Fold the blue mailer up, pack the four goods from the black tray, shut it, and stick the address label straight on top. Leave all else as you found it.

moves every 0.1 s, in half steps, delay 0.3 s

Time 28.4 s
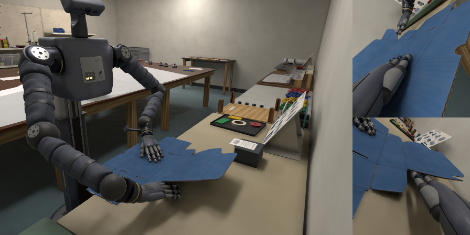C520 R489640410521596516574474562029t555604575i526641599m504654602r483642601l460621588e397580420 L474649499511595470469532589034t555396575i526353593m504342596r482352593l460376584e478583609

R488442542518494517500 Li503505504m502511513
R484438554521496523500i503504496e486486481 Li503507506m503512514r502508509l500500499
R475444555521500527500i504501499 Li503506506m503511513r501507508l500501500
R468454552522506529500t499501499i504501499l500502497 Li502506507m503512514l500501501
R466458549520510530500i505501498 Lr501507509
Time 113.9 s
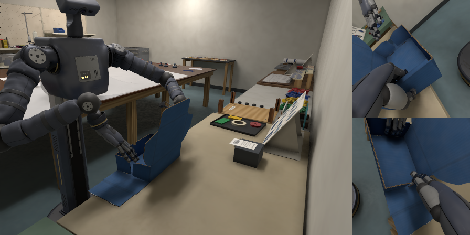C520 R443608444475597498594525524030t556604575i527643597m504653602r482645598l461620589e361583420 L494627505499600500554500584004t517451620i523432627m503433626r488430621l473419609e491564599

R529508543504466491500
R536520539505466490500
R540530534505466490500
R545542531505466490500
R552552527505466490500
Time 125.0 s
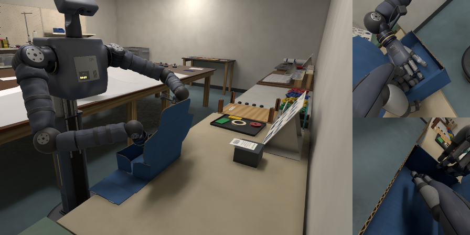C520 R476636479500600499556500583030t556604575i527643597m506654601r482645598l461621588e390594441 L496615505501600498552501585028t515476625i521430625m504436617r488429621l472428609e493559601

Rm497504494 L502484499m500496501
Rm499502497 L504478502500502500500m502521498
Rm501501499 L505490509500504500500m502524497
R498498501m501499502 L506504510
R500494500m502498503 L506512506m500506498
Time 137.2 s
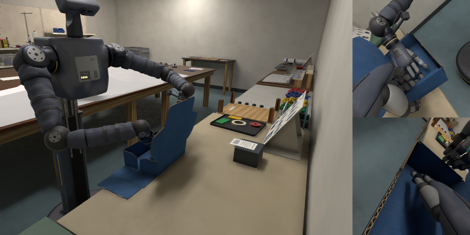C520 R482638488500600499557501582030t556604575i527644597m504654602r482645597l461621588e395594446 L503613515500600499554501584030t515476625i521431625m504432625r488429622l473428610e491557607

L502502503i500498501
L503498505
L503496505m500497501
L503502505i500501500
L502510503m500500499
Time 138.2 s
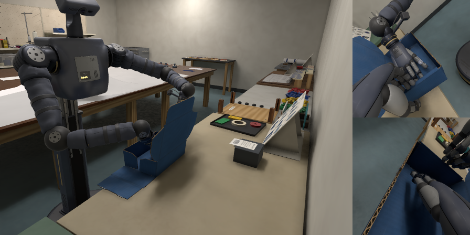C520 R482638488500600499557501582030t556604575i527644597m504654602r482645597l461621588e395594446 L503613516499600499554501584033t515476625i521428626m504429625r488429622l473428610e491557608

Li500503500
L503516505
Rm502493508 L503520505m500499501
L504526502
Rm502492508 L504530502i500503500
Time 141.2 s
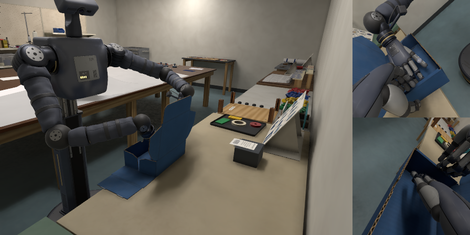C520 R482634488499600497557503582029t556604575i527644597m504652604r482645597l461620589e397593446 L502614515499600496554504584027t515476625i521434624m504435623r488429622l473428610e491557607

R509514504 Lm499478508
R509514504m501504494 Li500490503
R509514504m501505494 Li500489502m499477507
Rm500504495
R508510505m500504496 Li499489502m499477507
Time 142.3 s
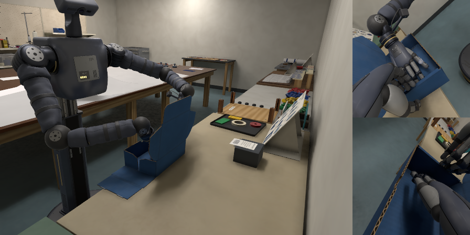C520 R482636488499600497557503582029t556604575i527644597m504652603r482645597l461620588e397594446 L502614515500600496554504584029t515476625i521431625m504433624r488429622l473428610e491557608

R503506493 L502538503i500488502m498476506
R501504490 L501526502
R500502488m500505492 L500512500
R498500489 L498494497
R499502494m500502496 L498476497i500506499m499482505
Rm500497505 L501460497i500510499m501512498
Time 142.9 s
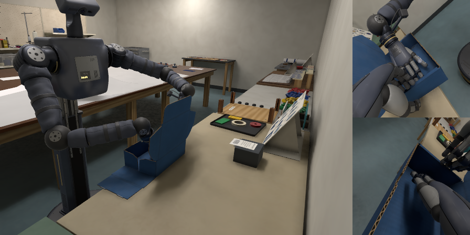C520 R481637487498600497557504582031t556604575i527644597m505656599r482645597l461620588e396594445 L503613516499600497554503584036t515476625i521423627m504429624r488429622l473428610e491557608

R498500501 L500462500i500509499m501519497
R495498496m500495507 L498480501m501517496
R493498488m500497503 L500494500
R491498482
R491498485m500499500
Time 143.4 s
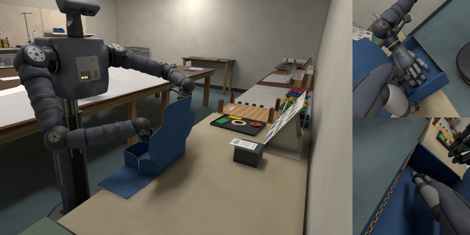C520 R481636486498600497557504582031t556604575i527644597m505656599r482645597l461620588e396594445 L503606515500600500554500584034t515476625i521429626m504425627r488429622l473428610e492554608

hold
hold
hold
R493486485 L500502500
R485468472
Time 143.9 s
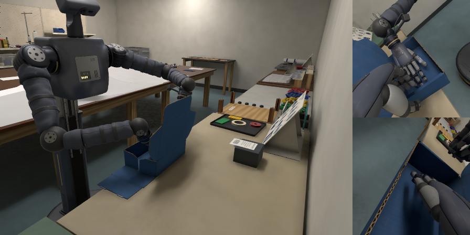C520 R479636483498600497557504582029t556604575i527644597m505653602r482645597l461621588e393593443 L503606515500600500554500584032t515476625i521430626m504430626r488429622l473428610e492554608

R476458461500502500500
R467456454500504500500
R453448454499510503500e456496466
R436444457499518503500
R423446462498526504500
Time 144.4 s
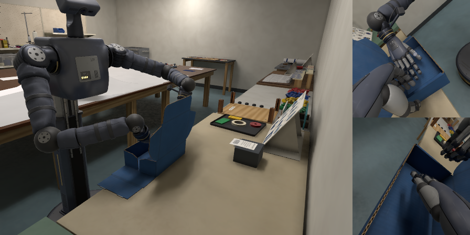C520 R474627475498600497558504581029t556604575i527644597m505653602r482645597l461621588e389592436 L503606515500600500554500584032t515476625i521430626m504430626r488429622l473428610e492554608

R415452468497532507500
R410460471497534507500
R409468469497534507500
R406480466497534507500
R406492461497536507500
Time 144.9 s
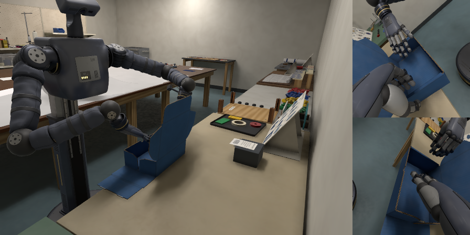C520 R456615466495600496574507567030t556604575i527644597m505653602r482645597l461621588e374591429 L503606515500600500554500584032t515476625i521430626m504430626r488429622l473428610e492554608

R405500459497534507500
R404506458497534507500e382456490
R405510459497534507500e380444496
R408514460497532507500e383430496
R425514466498526504500
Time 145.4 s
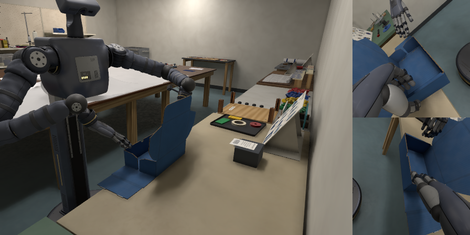C520 R430611456489599496591512540030t556604575i527644597m505653602r482645597l461621588e346584423 L503606515500600500554500584032t515476625i521430626m504430626r488429622l473428610e492554608

R445514475498520504500
R471508487
R491504496
hold
hold
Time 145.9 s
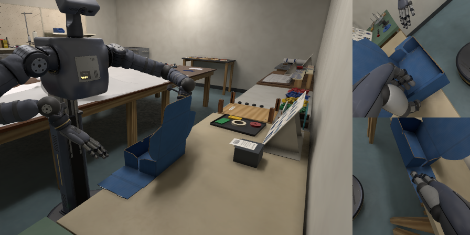C520 R410614448484599498597516516029t556604575i527644597m505653602r482645598l461621588e318566422 L503606515500600500554500584032t515476625i521430626m504430626r488429622l473428610e492554608

R500500500500502500500
hold
Lt505498500i500496500m500499500
Lt529485497i501482500m500488503r499495501l500499500
Lt548465485i504451490m500457501r498481502l496489499
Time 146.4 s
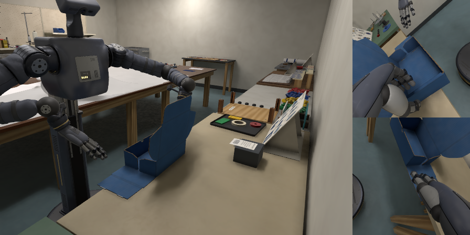C520 R410614448484599498597516515029t556604575i527644597m505653602r482645598l461621588e318566423 L503606515500600500554500584032t515476625i521430626m504430626r488429622l473428610e492554608

Lt545448468i505442479m500440492r496452494l493476495
Lt518441457i504452474m501440478r496440481l490460484
Lt493453463i502475481m501465481r497456480l492466482
Li501489489m500485489r499479486l496480486
Lt493491493m500491491r499491491l498493493
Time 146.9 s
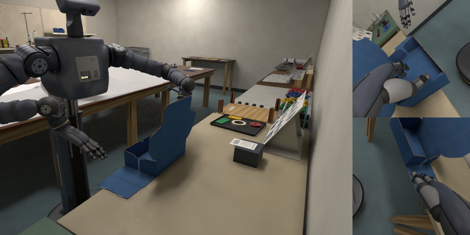C520 R410614448484599498597516515029t556604575i527644597m505653602r482645598l461621588e318566423 L503606515500600500554500584041t571423595i526368608m504367619r484381617l465401604e492554608

Lt495497499r500493493l499495494
L497500499504496502500l499495495
L491500496510488505500t497499501
L486500492514480508500t499499500
L482500490517476508500
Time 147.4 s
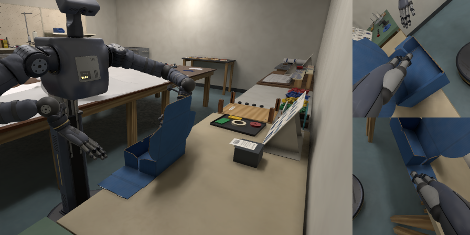C520 R410614448484599498597516515029t556604575i527644597m505653602r482645598l461621588e318566423 L503606515499600501553500585030t556397574i527357597m504347603r483355598l460378586e492554607

L482502490520472509500r500500499
L483502492521472511500t501500500
L483500492521472511500r499500500
L483502492520474509500e510488482
L481502493520474509500t499500500e508492483
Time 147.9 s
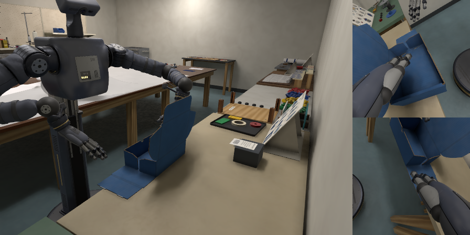C520 R410614448484599498597516515029t556604575i527644597m505653602r482645598l461621588e318566423 L498606514490598515535490593029t556396574i527357597m504347602r483355598l460377585e494553605

L483502492518472510500e506498482
L483504492519472512500r501500500
L484506493521472511500
L484506493521474511500
L483506492520474509500
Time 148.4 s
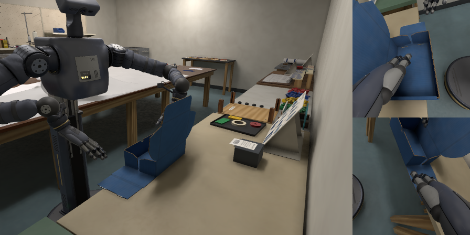C520 R410614448484599498597516515029t556604575i527644597m505653602r482645598l461621588e318566423 L493607512475593528512474596030t556396574i527357597m504347602r482355598l460377585e496552600

L484508493520472509500
L484512493518472510500
L482516494519474512500
L482522494521474511500
L484542493517478508500
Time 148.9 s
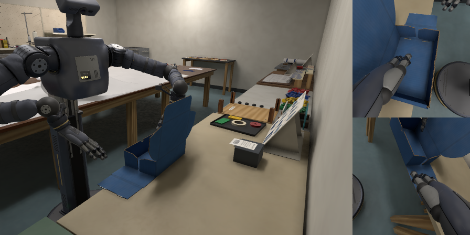C520 R410614448484599498597516515029t556604575i527644597m505653602r482645598l461621588e318566423 L488609510457582537490455589030t556396574i527357597m504347602r483355598l460377585e497553593

L491572496510486505500
L496584500504494502500
L498572501e492524491
L496556505r498499499
Lr496499498
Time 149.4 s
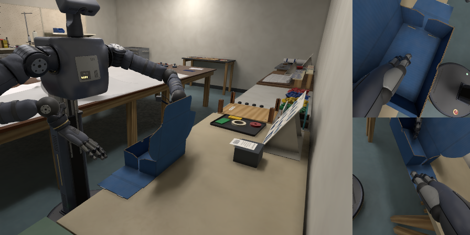C520 R410614448484599498597516515029t556604575i527644597m505653602r482645598l461621588e318566423 L484621509445574539480443580030t556396574i527357597m504347602r483355598l460377585e496557589

L498542501m495500500r496500500
R508504490 L498536497r495501500
Lm493501502r491501501l500502502
L496532505m491502503r489502502
L498530508m491503505r489503503
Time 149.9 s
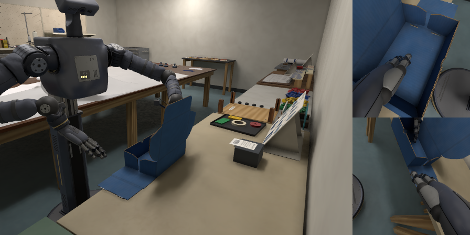C520 R409614448484599498598516515029t556604575i527644597m505653602r482645598l461621588e318566423 L484625509449581530475453584031t556396574i527357597m512345599r489353595l460377585e495560592

R520502488499502505500e523526500 L498530508523502514500m490504505r488504504l500499498
R549504473499504514500e568558496 Lm490506507r488504504
R575504461500506523500e613580497 Lm489506507r490506507
R593504457499508529500e646578498 Lm489507508r489506507l500499499
R606506459496508533500e665552491 Lm488508508r489507508
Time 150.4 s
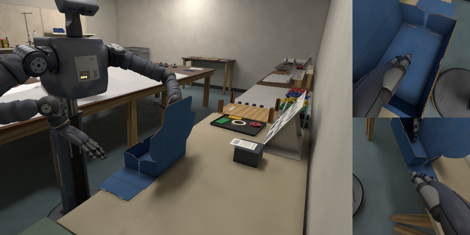C520 R413614446480598497597520513029t556604575i527644597m505653602r482645598l461621588e324572422 L484625508450581531475453585032t556396574i527357597m509343597r486352592l460378586e495560592

R612508465495510534500e670524490 Lm487507507r488507508
R610510477495510531500 Lm487508508r488507507
R600516507497508525500e636502516 Lm487508508r487508507
R585520540499506517500e609502525 Lm487508508
R566518570 Lm487509509r488508508
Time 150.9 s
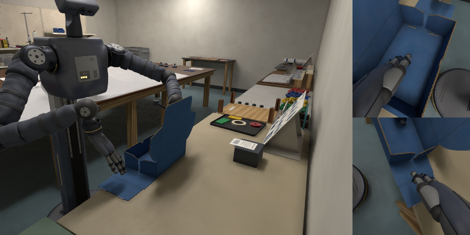C520 R437616437452588498588548505029t556604575i527644597m505653602r482645598l461621588e366584421 L484625508450581530476453585031t556396574i527357597m506344599r484353595l460377585e495560592

R557516582498500497500 L501534513r488508507
R565518575499496491500 Lm488510509r488508508
R571518560502498487500 Lm488510509r488509508
R560516541502510487500 Lm488510510r489509508
R542512523500516488500m500499501 Lr489508507
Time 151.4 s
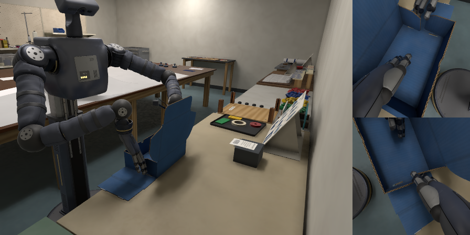C520 R453619452447585498585553502029t556604575i526643597m505653602r482645598l461621588e385586428 L484625507451582530477454586031t556396574i527357597m504345600r482354596l460377585e495560592

R527508507500512493500m500500501 Lm489510509r489508507
R517504497m500500501r500501499 Lm489510509
R513504494m500502499 Lr489509507
Rr499503496
Lr490509508
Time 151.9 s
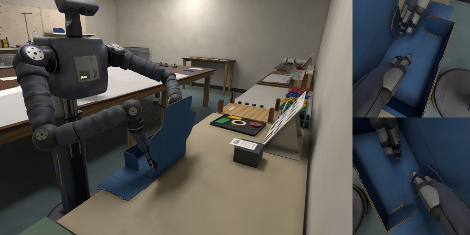C520 R464622460454589502589546496029t556604575i527643597m504652603r483643600l461621588e393589435 L484625507451582530477454586030t556396574i527357597m504346601r482355597l460377585e495560591

R507504496m499504495r499505494
Rm499505494r499504496
Rr499504496 Lm490511510
Rm499503496r499505495
Rm499503495r499505494
Lm491511510r491509508
R505500492501496502500
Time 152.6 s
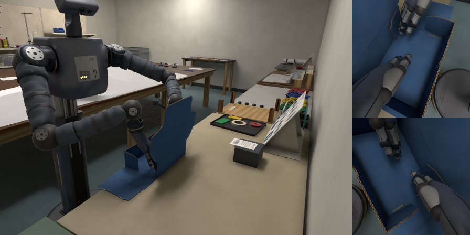C520 R464622460454589502589546496029t556604575i527643597m505652604r483643600l460621588e393589435 L484625507451582530477454586030t556396574i527357597m504346601r482355597l460377585e495560591

R486498485501486506500r498506492l500499501
R464490472499480510500m499503497l500502497 Lr491509508
R446478453499486514500m500503497r499503495e469478456 Lr491509508
R443468441499496514500m500501499r500501499e465456435
R457462437499502510500m500498503e465442428
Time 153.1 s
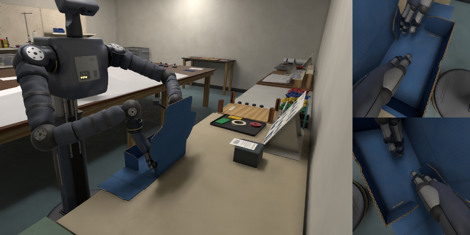C520 R460620457451587498587549503030t556604575i527643597m504655600r482647596l461619589e391588433 L484625507451582530477454586030t556396574i527357597m504347602r482355597l460377585e495560591

R473462444m500497504r501501499e473440437 Lm491511510
R486466454502504503500e479452454
R496476470501506502500
R502488485
Lm492511510
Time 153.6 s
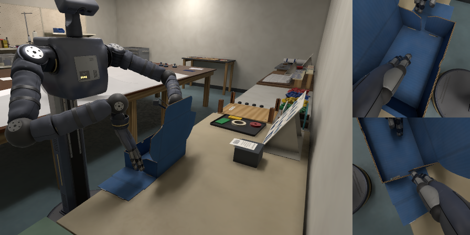C520 R448611444446584497584555504030t556604575i527643597m504654601r482647595l461621588e383577419 L484625507451582530477454586030t556396574i527357597m504347602r482355597l460377585e495560591

hold
R506504499
hold
Lr491508508
R509504499
R511506498
Lr491507507
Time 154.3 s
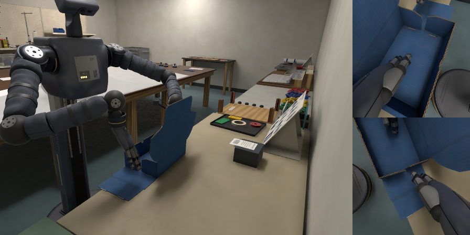C520 R447608442445584499584555502030t556604575i527643597m504654602r482647595l461621588e381574416 L484625507451582530476454586030t556396574i527357597m504347602r482355598l460377585e495560591

Lr491508507
hold
hold
R472512501501498490500 Lr491507506
R435524505503498477500
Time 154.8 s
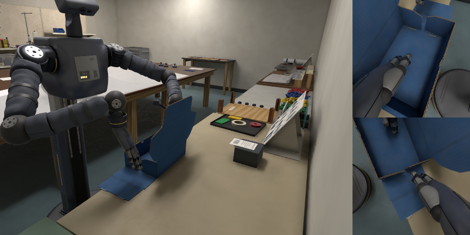C520 R448609442445584499584555502030t556604575i527643597m504654602r482647595l461621588e382574416 L484625507451582530477454586030t556396574i527357597m504347602r482355598l460377585e495560591

R407532505503498470500
R398538506503498466500
R395544505503496466500 Lr490508506
R398548506503496466500
R404556504503498466500
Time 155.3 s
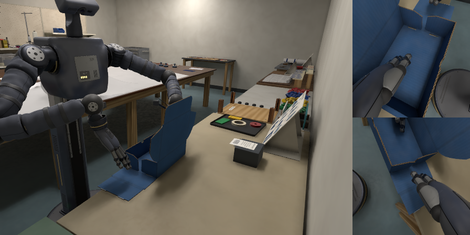C520 R433614443461592499592539504030t556604575i527643597m504654602r482647595l461621588e362574413 L484625507451582530476454586030t556396574i527357597m505347602r483355598l460377585e495560592

R412566502504498467500 Lr490509507
R429580503505496474500 Lr490508507
R450590502505496481500 Lr490507507
R482588497503498489500 Lr490507506
R513574490 Lm490511510r490508507
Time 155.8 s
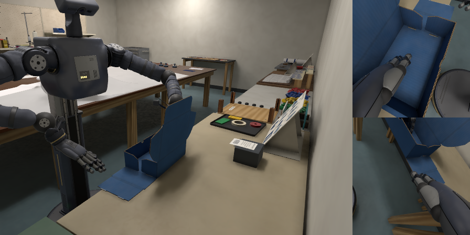C520 R406631445495600499600505507030t556604575i527643597m504654602r482647595l461621588e320546412 L484625507450581530476454586030t556396574i527357597m505347602r483355597l460377585e495560591

R539544479 Lr490509508
R552510471
R547478466499496503500 Lr490509509
R536458466499492503500
R527444463499484503500r499499501 Lr490509508
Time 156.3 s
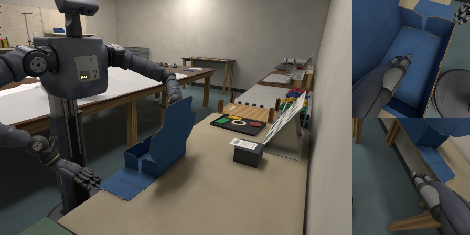C520 R407646442500600500600500508030t556604575i527643597m504654602r482647595l461621588e319556416 L484625507450582530476454586030t556396574i527357597m505347602r483355597l460377585e495560592

R521438461500476504500r499498502 Lr489508507
R524444462499470505500r499500500
R529452466498464508500r500499500
R534456472498462508500 Lm490511511
R541454475499462505500m500501498
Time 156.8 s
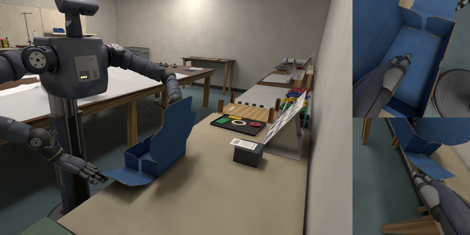C520 R415632432497600499597504526029t556604575i527643597m505653603r482646597l461621588e325546409 L484625507451582530476454586030t556396574i527357597m505347602r483355598l460377585e495560591

R545456475499462503500
R551456472501462502500m500501499 Lr490508506
R556460477501462502500 Lm490512511
R561464484501462502500i499502498m500500501 Lr490508507
R569464493502462499500m500499501 Lr490509507
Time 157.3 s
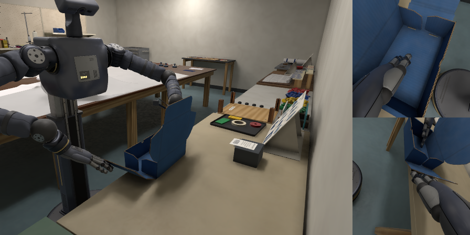C520 R424619424494600495581508558029t556604575i527642598m504654601r482644597l461621588e333550407 L484625507451582530476454586030t556396574i527357597m504346602r482355597l460377585e495560591

R575466504503466498500m500501499 Lr490509508
R579472518505472497500m500499500 Lr490508507
R577480530507478496500i501499500m500501498 Lm491512510r490509508
R570490542505484497500e571518506
R562498551503490501500 Lm491511509
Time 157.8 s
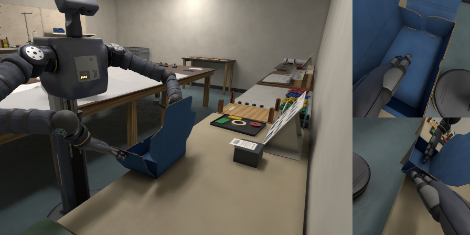C520 R439610423497600495560505580030t556604575i526644596m505652604r482644597l461621588e349558406 L484625507451582530476454586030t556396574i527357597m504347603r482356597l460377585e495560591

R551502549m499503497 Lm491510509
R536504539500498500500
R521504520
Rm499502497 Lr490508508
hold
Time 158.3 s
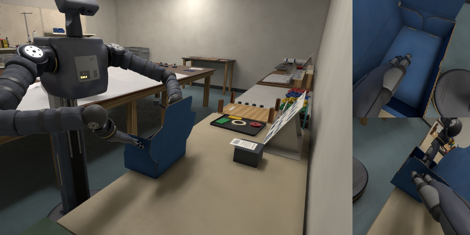C520 R454608435499600498551502586029t556604575i527643596m505653602r482644597l461621588e367564407 L484625507451582530476454586030t556396574i527357597m504347602r482356598l460377585e495560591

Rm500503497 Lr490508507
Rm500503497l500499501 Lr490509508
Ri500500501m500499501l499502497
Rt510493504i499496506m500497503r500500501l499504495 Lr490507506
Rt522469520i497486515m500492508r501495506l500503497 Lr490508507
Rt514439538i495471523m500471519r503487512l503497504 Lr490508506
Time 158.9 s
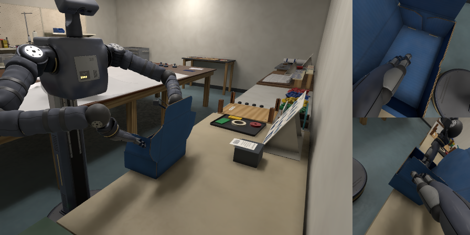C520 R455608437499600498550502586029t556604575i527643596m504653602r482644597l461620589e369565408 L484625507451582530476454586030t556396574i527357597m504347602r482355598l460377585e495560591

Rt480417544i495470520m500462519r504473519l507492509 Lr490507506
R506504499t441416530i497481511m499473511r504469518l510485514 Lr490508506
Rt446443511i499489505m499486504r503477511
Rt472473499m500491501r502488504
Rt490490497m500493501r500496501l501497502 Lr490509508
